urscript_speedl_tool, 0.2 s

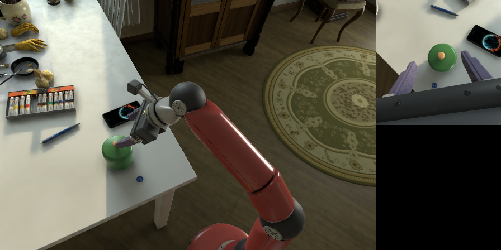R -88 578 371, -63 77 12, 19 0 98, 80. Camera 765, 11 82 57, 99 -13 0

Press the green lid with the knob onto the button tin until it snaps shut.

halt
